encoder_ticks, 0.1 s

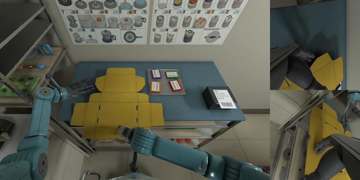R joints 22 14 -70 109 1 -77 13, 309 17 13, 13 -26 -96, 57 81 -14, 80, tips 15 -1 125, 21 94 125, 4 94 125. L joints 23 12 13 68 61 -64 81, 580 251 85, 53 -85 3, -33 -17 93, 96, tips 15 12 123, 21 -106 124, 4 -106 126. Torso joints 392. Base. Head 0 52. Camera 117 0 621, 62 0 -79, 0 -100 0
2295,2210,1255,3290,2059,1173,2194,80,15,-1,125,21,94,125,4,94,125,2306,2182,2200,2821,2741,1318,2965,96,15,12,123,21,-106,124,4,-106,126,392,0,0,2048,2048,2640

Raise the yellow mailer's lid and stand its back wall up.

2289,2211,1253,3271,2053,1195,2196,80,15,0,124,21,95,126,4,94,125,2307,2181,2200,2813,2741,1322,2957,96,15,12,123,21,-106,124,5,-106,126,392,0,0,2048,2050,2640
